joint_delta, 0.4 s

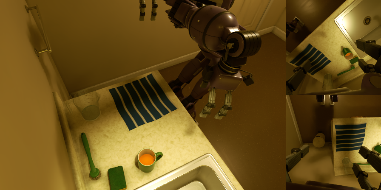R joints 151 60 -65 100 -57 107 -83, 455 -7 386, 13 10 -99, 23 96 12, 128. L joints 156 34 88 82 65 103 66, 468 541 342, 17 -2 -98, 45 89 6, 128. Torso joints 381. Camera 857 833 932, -26 -56 -79, -91 42 0

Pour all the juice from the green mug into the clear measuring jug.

R456599499583438406591500 L513503558561576432232500
